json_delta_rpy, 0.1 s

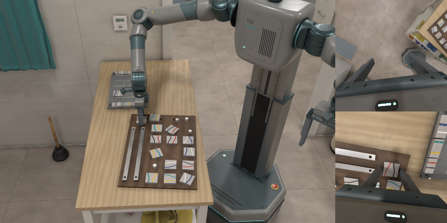R 479 -424 29, 0 0 -100, -75 -67 0, 66. L 539 488 477, 0 0 -100, 0 -100 0, 128. Base. Camera 1397 626 1262, -56 -52 -65, -68 73 0

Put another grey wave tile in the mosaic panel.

{"right": {"grip": 0.36}}
